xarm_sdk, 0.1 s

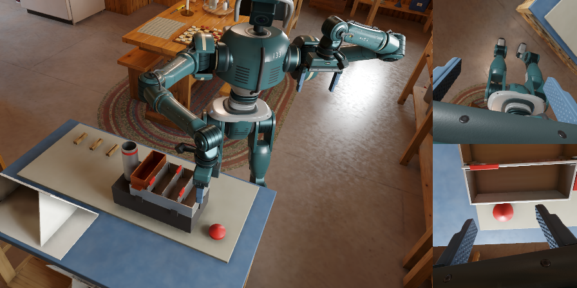R 564 -256 205, 0 0 -100, -94 34 0, 78. L 317 149 418, 0 0 -100, 0 -100 0, 110. Base. Camera 1257 -388 1000, -74 17 -65, 14 99 9
right.set_servo_cartesian([564.2, -256.2, 204.8, 179.8, -0.3, -110.0])
right.set_gripper_position(603)
left.set_servo_cartesian([316.9, 149.0, 418.3, -180.0, 0.0, 0.0])
left.set_gripper_position(850)
base.move(0.0, 0.0, 0.0)

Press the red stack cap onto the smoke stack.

right.set_servo_cartesian([590.8, -221.0, 156.8, 180.2, 0.1, -118.0])
left.set_servo_cartesian([316.8, 148.8, 418.5, -180.0, 0.0, 0.0])
base.move(-0.1, 0.1, 0.0)
